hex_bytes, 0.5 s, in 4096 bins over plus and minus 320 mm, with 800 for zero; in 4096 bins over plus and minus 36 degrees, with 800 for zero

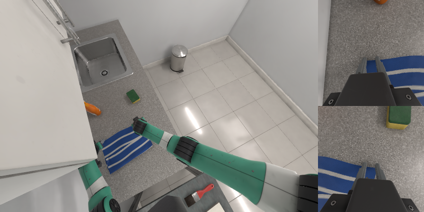R -145 761 185, -24 91 34, 81 0 59, 25. L -374 761 49, -21 92 34, 85 0 52, 25. Base. Head -37 69. Camera 943, 0 93 36, 100 0 0

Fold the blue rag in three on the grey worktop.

7F17E381F7F87DC7FCDC47F281B8228017EF800DED800800800800800
